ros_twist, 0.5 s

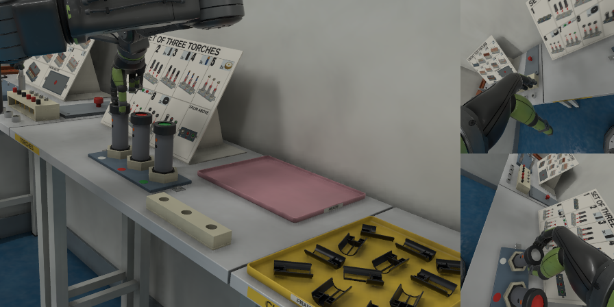R 448 -108 129, -1 0 -100, 71 71 0, 40, tips 14 19 124, 24 74 125, 6 74 125, -10 40 60, -21 41 54. L 390 217 181, 0 -1 -100, -100 0 0, 96, tips 15 12 123, 21 -106 124, 4 -106 125, -13 -107 122, -28 -104 102. Base. Camera -523 -882 422, 85 42 -31, 46 -88 7

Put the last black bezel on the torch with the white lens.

right_twist: {linear: {x: 0.000, y: -0.001, z: -0.001}, angular: {x: -0.01, y: 0.00, z: -1.78}}
right_gripper: {position: 0.025}
right_thumb: {thumb_x: 0.000, thumb_y: 0.000, thumb_z: 0.000}
right_index: {index_x: 0.000, index_y: 0.000, index_z: 0.000}
right_middle: {middle_x: 0.000, middle_y: 0.000, middle_z: 0.000}
right_ring: {ring_x: 0.000, ring_y: 0.003, ring_z: -0.006}
right_little: {little_x: -0.001, little_y: 0.002, little_z: -0.006}
left_twist: {linear: {x: 0.000, y: -0.001, z: 0.000}, angular: {x: 0.00, y: 0.00, z: 0.00}}
left_gripper: {position: 0.096}
left_thumb: {thumb_x: 0.000, thumb_y: 0.000, thumb_z: 0.000}
left_index: {index_x: 0.000, index_y: 0.000, index_z: 0.000}
left_middle: {middle_x: 0.000, middle_y: 0.000, middle_z: 0.000}
left_ring: {ring_x: 0.000, ring_y: 0.000, ring_z: 0.000}
left_little: {little_x: 0.000, little_y: 0.000, little_z: 0.000}
cmd_vel: {linear: {x: 0.000, y: 0.000}, angular: {z: 0.000}}
